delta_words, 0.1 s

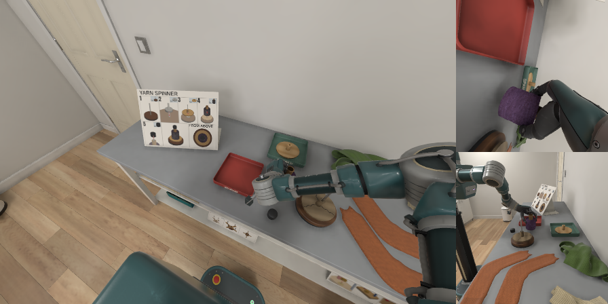R 236 537 346, 79 59 16, -21 2 98, 68, tips 16 7 125, 23 93 128, 6 88 125, -10 43 56, -22 42 51. Base. Camera 629, 0 75 66, 100 0 0

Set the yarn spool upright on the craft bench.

R left 5 down 6 near 1 tipaway 3 ccw 3 tipright 7 close 15t499519499i499500500m499486498r500500500l501500500 B500500500
